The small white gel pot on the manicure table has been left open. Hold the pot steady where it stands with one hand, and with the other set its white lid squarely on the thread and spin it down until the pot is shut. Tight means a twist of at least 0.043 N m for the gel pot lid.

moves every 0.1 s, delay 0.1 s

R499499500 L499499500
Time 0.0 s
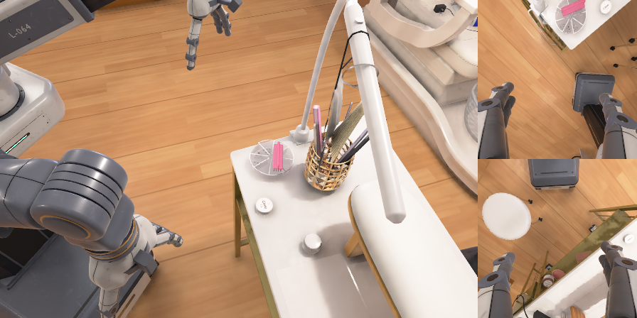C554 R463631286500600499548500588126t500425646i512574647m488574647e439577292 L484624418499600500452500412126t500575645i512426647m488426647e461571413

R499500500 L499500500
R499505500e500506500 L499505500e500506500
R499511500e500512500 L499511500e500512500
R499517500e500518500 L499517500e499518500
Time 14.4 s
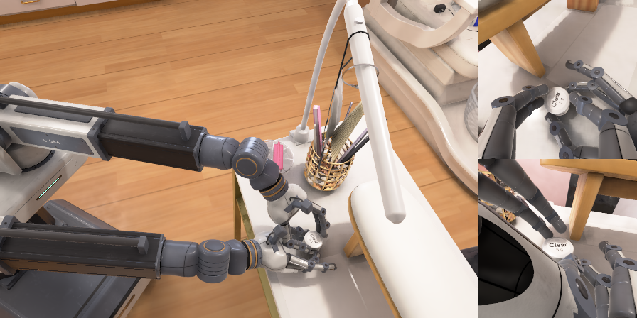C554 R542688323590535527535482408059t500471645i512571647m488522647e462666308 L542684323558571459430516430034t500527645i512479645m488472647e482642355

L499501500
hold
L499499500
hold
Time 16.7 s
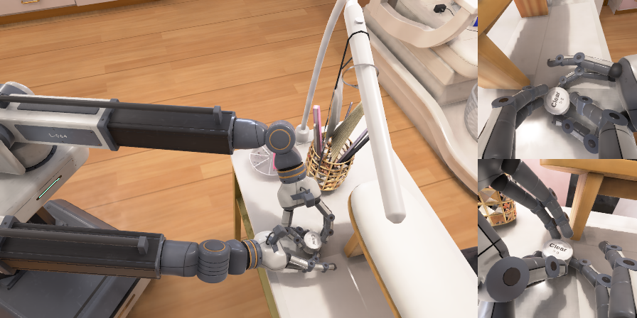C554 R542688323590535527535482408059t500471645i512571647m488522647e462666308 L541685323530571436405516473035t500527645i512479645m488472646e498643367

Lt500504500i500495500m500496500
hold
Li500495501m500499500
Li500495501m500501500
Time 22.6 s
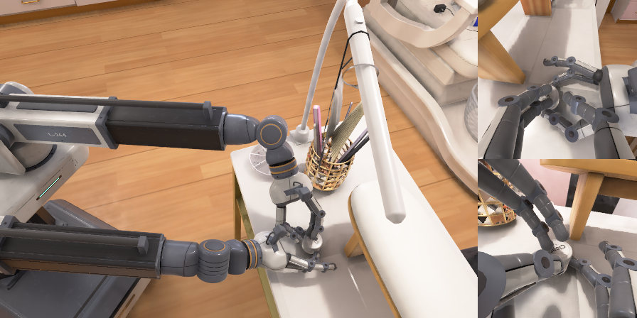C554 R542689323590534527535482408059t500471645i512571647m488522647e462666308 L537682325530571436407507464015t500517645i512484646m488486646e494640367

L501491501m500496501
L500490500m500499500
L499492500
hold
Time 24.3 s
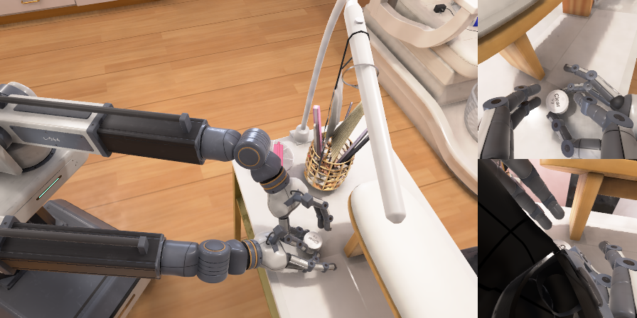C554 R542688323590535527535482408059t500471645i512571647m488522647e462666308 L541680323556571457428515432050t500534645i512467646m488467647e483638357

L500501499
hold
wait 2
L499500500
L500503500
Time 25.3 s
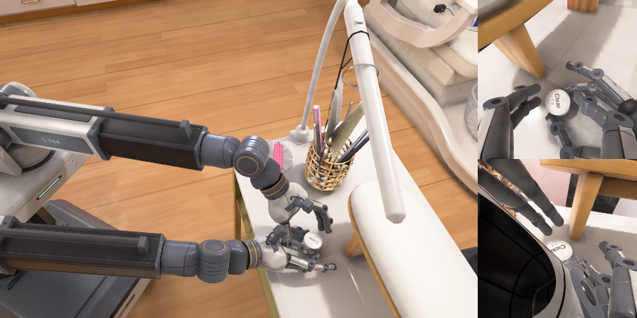C554 R542688323590535527535482408059t500471645i512571647m488522647e462666308 L542684323557571459430516430050t500534645i512467646m488467647e483642355

L499501500
hold
hold
Lt500492500i500508500m500508500
Lt500498500i500501500m500502500
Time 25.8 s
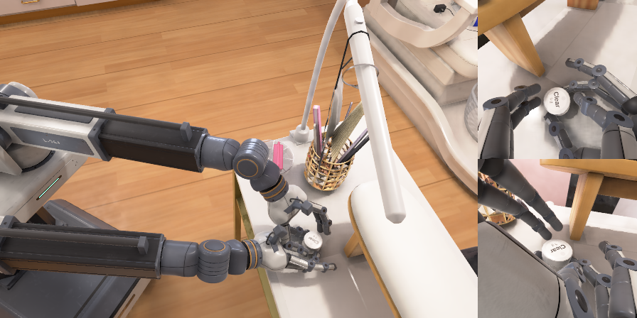C554 R542688323590534527535482408059t500471645i512571647m488522647e462666308 L542685323557571459430516430050t500534645i512467646m488467647e483643355

Lt500491498i500506499m500507499
Lt500495500i500505500m500501500
Li500504500
Lt500502501i500504501
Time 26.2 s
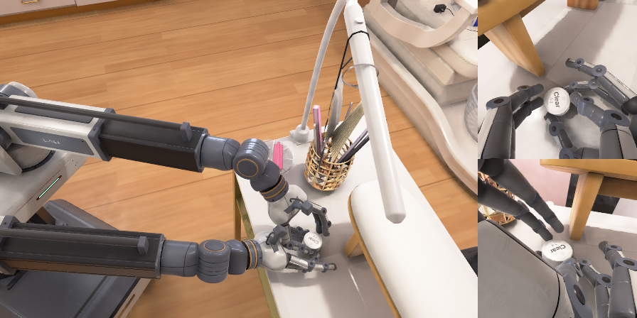C554 R542688323590535527535482408059t500471645i512571647m488522647e462666308 L542685323557571459430516430039t500528645i512473646m488471647e483643355

Lt500498499i500501500m500503499
Lt500490497i500506498m500509498
Lt500482494i500511496m500514496
Lt500480493i500512496m500516496
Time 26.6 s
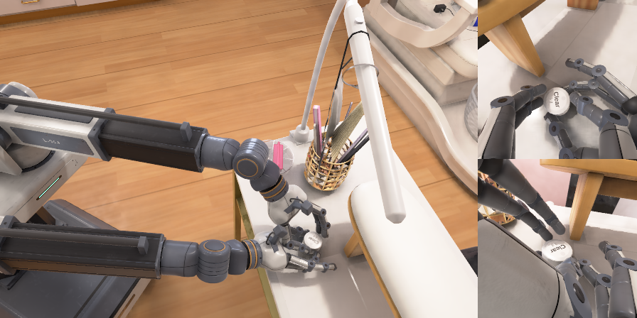C554 R542688323590535527535482408059t500471645i512571647m488522647e462666308 L542685323557571459430516430036t500527645i512476646m488471647e483643355

Li500510498m500517496
Lt500483494i500505499m500519495
Lt500485495i500502500m500519495
L500499501t500486496i500499501m500518496
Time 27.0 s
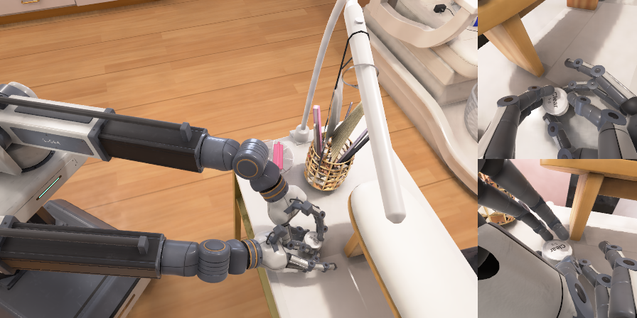C554 R542688323590534527535482408059t500471645i512571647m488522647e462666308 L542685323557571459430516430027t500523644i512489643m488470647e482643355

L500500501t500488496i500498501m500516496
Lt500489497i500497501
Li500497501m500514497
L500500501t500490498m500515497
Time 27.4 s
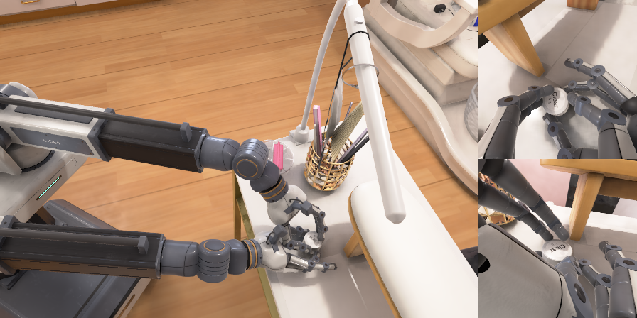C554 R542688323590534527535482408059t500471645i512571647m488522647e462666308 L542685323557571459430516430028t500524645i512487644m488470647e482643355

Lm500514497
Lt500490497i500499500
Li500498500m500513497
L500501501500502500500t500491497m500512497
L500501501500505500500
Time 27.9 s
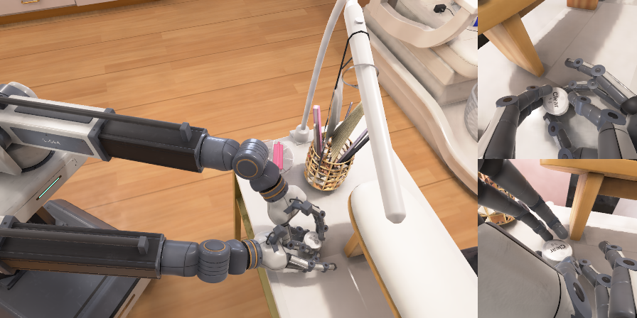C554 R542688323590534527535482408059t500471645i512571647m488522647e462666308 L542685323557571459430516430030t500525645i512485644m488471647e482643355

L500501502500510500500t500490497
L500500502500515500500t500489497i500501500m500513497
L501500502500518500500t500488497m500514497
L501500502500519500500t500488496i500502500
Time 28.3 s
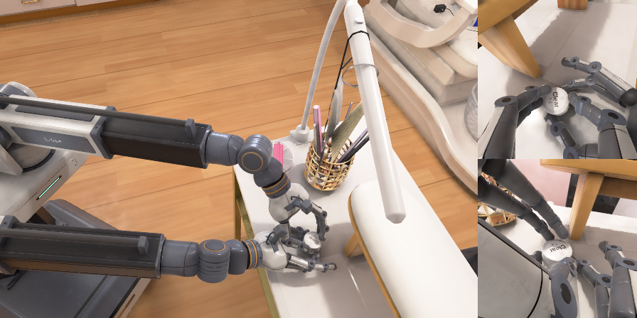C554 R542689323590534527535482408059t500471645i512571647m488522647e462666308 L542686323552571452422516440030t500525645i512483644m488471647e486643359

L501500502500520500500
L501500502500520500500
L501500501500520500500
L501500501500520500500t500489497i500499500m500513497
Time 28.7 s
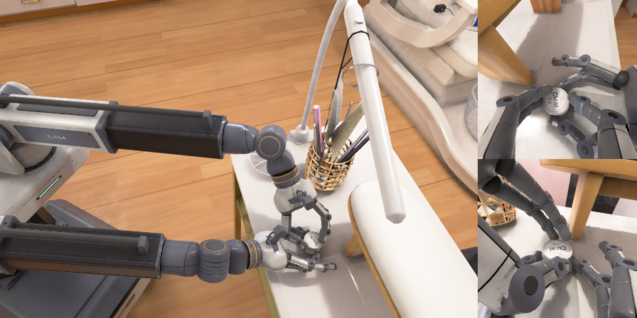C554 R542688323590534527535482408059t500471645i512571647m488522647e462666308 L542686323537571440409516462029t500524645i512485644m488471647e494643365

L501500501500518499500
L501500501500514500500t500490497i500498500
L500500501500509500500
L499500500
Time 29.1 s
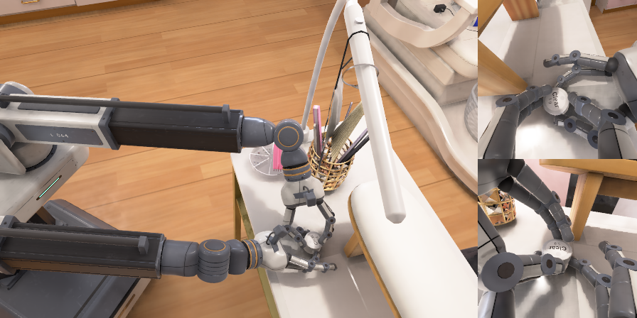C554 R542688322590534527534482408059t500471645i512571647m488522647e462666308 L542686323522571433402516485030t500525645i512484644m488471646e503643368

Lt500489497
Lt500488496i500501500
L499500500
Rt500501500i500503499m500499500 Lt500494498m500507499
Rt500501500i500501500m500499500 Lt500501500i500499500m500501500
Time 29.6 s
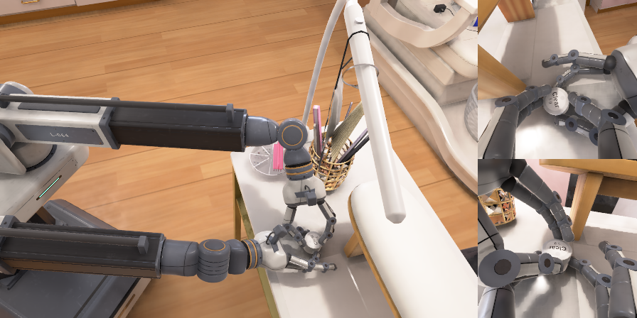C554 R542688322590534526534482408059t500470645i512571647m488522647e462666308 L542686324520571432402516488030t500525645i512484644m488471646e504643369

Rt500499500i500501500m500501500 Lt500502500i500498500m500499500
Rt500498500i500501501m500502500 Lt500503500i500496500m500498500
Rt500496500m500503500 L499499499500501500500t500504500i500495500m500496500
Rt500487500i500501500m500512500 Lt500508500i500488501m500493500
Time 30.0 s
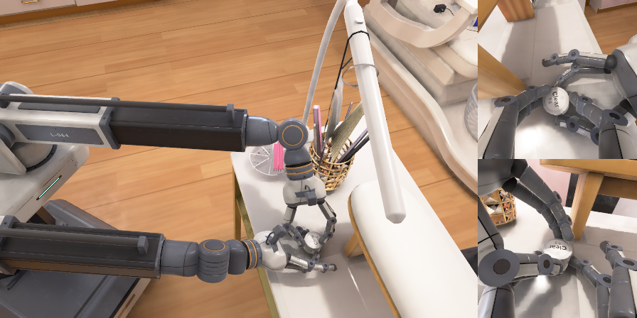C554 R542689323590535527535482408063t500469646i512573647m488524647e462666308 L542686324520571432402516488034t500527645i512483644m488469646e505643369

Rt500476500m500528499 Li500487502
Rt500476500m500531499 Li500489502m500498500
Li500493501m500502500
hold
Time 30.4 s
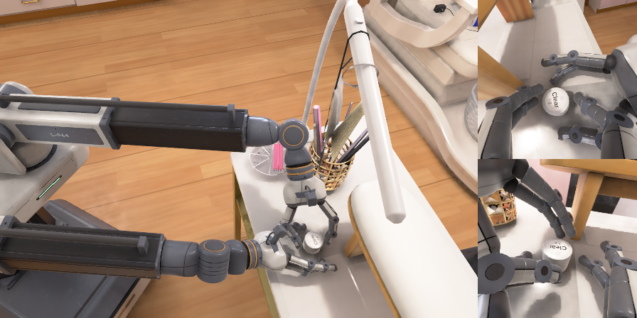C554 R542689323590535527535482408095t500448646i512573647m488546647e462666308 L542686323519571432402516489050t500534645i512470646m488463646e505643369

Rt500495500
Rt500496499
Rt500496499 Li500499500
L499498500
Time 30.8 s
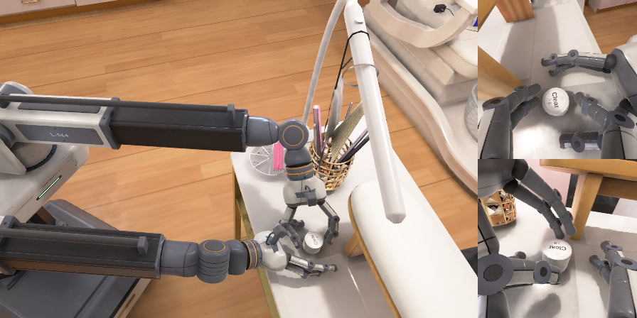C554 R542688322590534527535482408107t500442646i512574647m488558646e462666307 L542686323519571432402516489051t500535645i512467646m488466647e505643369

hold
L499497500
R497498500i500498500 L499494500
R492496498i500496500 L498490500
R483492495i500494500 L492484503
